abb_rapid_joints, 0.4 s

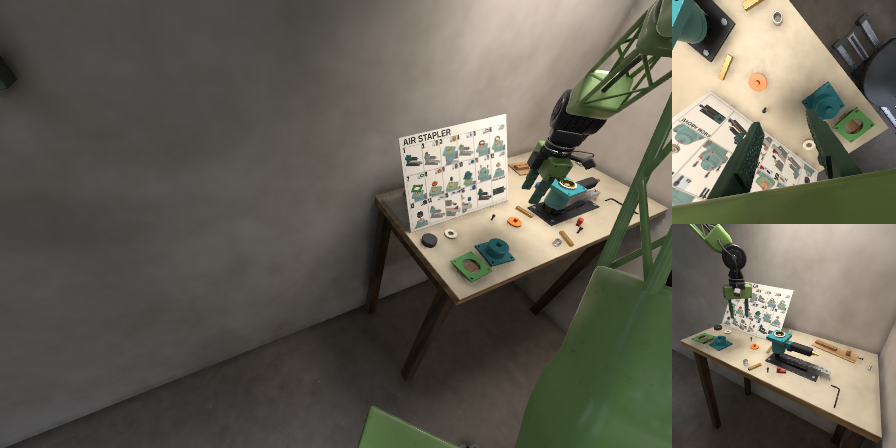R joints 2 33 103 0 44 -107, 829 -25 165, 0 0 -100, -97 -25 0, 55. Torso joints 588. Base. Head 23 45. Camera 15 227 692, 65 28 -71, 40 -92 0
MoveAbsJ [1.9,32.9,102.7,0.2,44.2,-106.6], vmax, fine, tool0;
g_MoveTo 55.2;
Set_torso [588.5];
Set_base [0.0,0.0,0.0];
Set_head [23.3,44.9];

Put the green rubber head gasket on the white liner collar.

MoveAbsJ [0.7,31.9,108.0,0.2,40.0,-111.4], vmax, fine, tool0;
g_MoveTo 95.2;
Set_base [-0.3,0.3,0.0];
